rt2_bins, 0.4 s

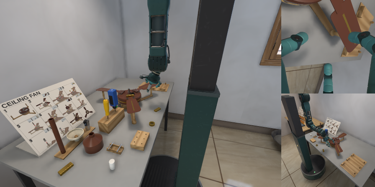R 212 -325 877, 35 -51 -78, -17 -86 49, 82, tips 0 -49 153, 43 25 153, -43 25 152. Base. Camera -65 596 1249, 34 -85 -41, -93 -36 -3

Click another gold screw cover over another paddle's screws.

0 96 136 117 166 112 35 113 128 128 128 128 128 128 128 128 128 128 128 128
